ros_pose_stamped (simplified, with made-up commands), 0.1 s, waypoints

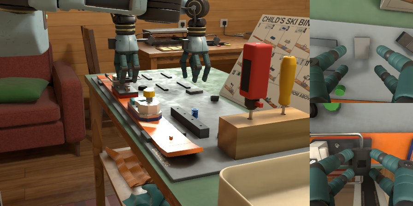R 353 34 902, 0 0 -100, 0 -100 0, 23, tips 19 -19 129, 19 20 130, -19 20 131, -19 -19 130. L 589 36 888, 0 0 -100, 8 -100 0, 45, tips 19 31 131, 19 -31 131, -19 -31 131, -19 31 131. Base. Camera 89 -955 1140, 32 90 -30, 94 -34 0
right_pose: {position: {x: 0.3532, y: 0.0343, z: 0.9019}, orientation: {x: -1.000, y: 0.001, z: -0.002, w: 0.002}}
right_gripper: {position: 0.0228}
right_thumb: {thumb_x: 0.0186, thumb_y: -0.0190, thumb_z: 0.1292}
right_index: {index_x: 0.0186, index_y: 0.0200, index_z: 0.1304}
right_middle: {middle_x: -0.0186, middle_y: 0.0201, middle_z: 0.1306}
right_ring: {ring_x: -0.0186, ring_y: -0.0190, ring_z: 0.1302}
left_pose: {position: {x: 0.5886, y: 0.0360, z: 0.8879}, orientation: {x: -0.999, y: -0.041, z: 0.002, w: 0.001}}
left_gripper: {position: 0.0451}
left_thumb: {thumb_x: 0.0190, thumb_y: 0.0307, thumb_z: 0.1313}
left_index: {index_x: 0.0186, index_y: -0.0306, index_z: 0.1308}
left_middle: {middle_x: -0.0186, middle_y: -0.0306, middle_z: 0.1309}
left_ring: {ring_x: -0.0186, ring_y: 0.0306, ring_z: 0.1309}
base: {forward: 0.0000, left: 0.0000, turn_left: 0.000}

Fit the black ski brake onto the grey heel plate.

right_pose: {position: {x: 0.3538, y: 0.0360, z: 0.8972}, orientation: {x: -1.000, y: 0.001, z: -0.002, w: 0.002}}
right_gripper: {position: 0.0090}
right_thumb: {thumb_x: 0.0186, thumb_y: 0.0080, thumb_z: 0.1157}
right_index: {index_x: 0.0186, index_y: -0.0221, index_z: 0.1019}
right_middle: {middle_x: -0.0186, middle_y: -0.0228, middle_z: 0.1021}
right_ring: {ring_x: -0.0186, ring_y: 0.0220, ring_z: 0.1032}
left_pose: {position: {x: 0.5883, y: 0.0352, z: 0.8879}, orientation: {x: -0.999, y: -0.041, z: 0.002, w: 0.002}}
left_gripper: {position: 0.0447}
left_thumb: {thumb_x: 0.0190, thumb_y: 0.0309, thumb_z: 0.1313}
left_middle: {middle_x: -0.0186, middle_y: -0.0306, middle_z: 0.1310}
left_ring: {ring_x: -0.0186, ring_y: 0.0310, ring_z: 0.1310}
base: {forward: 0.0000, left: 0.0001, turn_left: 0.000}
